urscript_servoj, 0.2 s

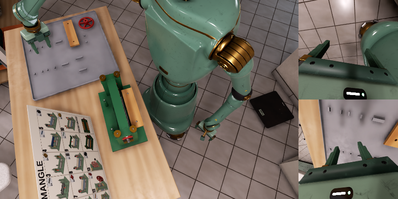R joints 118 69 -122 83 120 -80 123, 520 -495 941, 15 1 -99, -99 -3 -15, 57. L joints -17 20 -17 56 28 -30 13, 75 343 423, 1 1 -100, 0 -100 -1, 110. Torso joints 301. Base. Camera 597 349 1765, -29 -30 -91, -72 69 1
servoj([2.0579, 1.2033, -2.1378, 1.4554, 2.0969, -1.3992, 2.1414]) # right
rq_move(123) # right
servoj([-0.3027, 0.3515, -0.3052, 0.9734, 0.4957, -0.5174, 0.2349]) # left
rq_move(0) # left
set_torso([0.301])
set_base([0.000, 0.000, 0.0000])

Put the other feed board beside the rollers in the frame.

servoj([2.0569, 1.2015, -2.1378, 1.4534, 2.0976, -1.3987, 2.1407]) # right
servoj([-0.3015, 0.3520, -0.3063, 0.9726, 0.4981, -0.5189, 0.2343]) # left
set_base([0.011, 0.032, -0.1032])
